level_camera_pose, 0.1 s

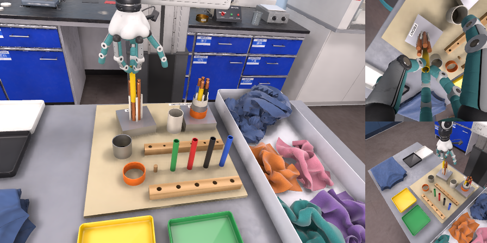R -107 309 600, 3 100 -1, 3 -1 -100, 10, tips 0 -14 146, 89 -29 145, 8 10 147, -8 10 146, -89 -29 146. Camera 548, 7 63 77, 99 -11 0
R473577400503600499503499400010t500500500i500500500m500500500r500500500l500500500

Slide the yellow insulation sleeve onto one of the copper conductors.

R473579400503600499503499400000t500510495m494491495r506493495
